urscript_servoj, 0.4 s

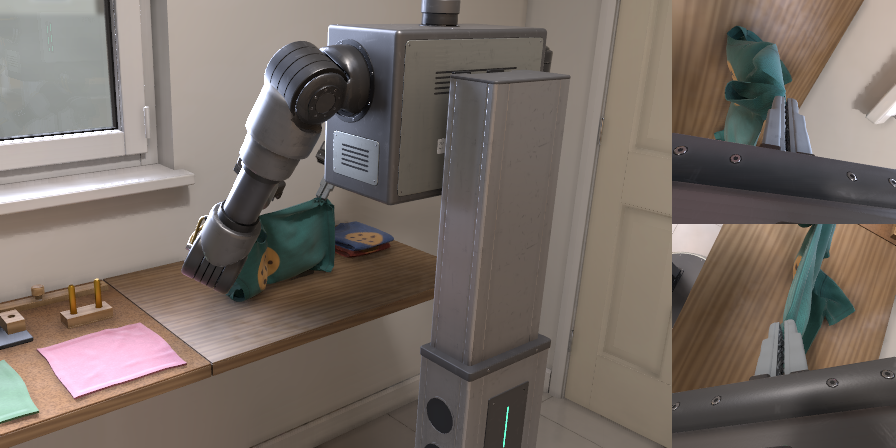R joints 93 34 -119 98 -31 19 29, 518 -113 226, -8 60 -79, 79 52 32, 4. L joints 25 14 -45 125 7 -110 143, 496 116 236, 55 2 -83, 81 23 54, 2. Torso joints 857. Base. Camera -840 907 697, 75 -59 -31, -61 -79 3
servoj([1.6208, 0.5881, -2.0735, 1.7112, -0.5331, 0.3333, 0.5145]) # right
rq_move(246) # right
servoj([0.4299, 0.2422, -0.7939, 2.1849, 0.1255, -1.9172, 2.5020]) # left
rq_move(251) # left
set_torso([0.857])
set_base([0.000, 0.000, 0.0000])

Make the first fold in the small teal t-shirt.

servoj([1.5867, 0.5466, -2.1407, 1.7758, -0.5514, 0.2489, 0.4800]) # right
rq_move(242) # right
servoj([0.3287, 0.2811, -0.8532, 2.2204, 0.1207, -1.8962, 2.5958]) # left
rq_move(255) # left
set_torso([0.858])
set_base([0.000, 0.000, -0.0001])
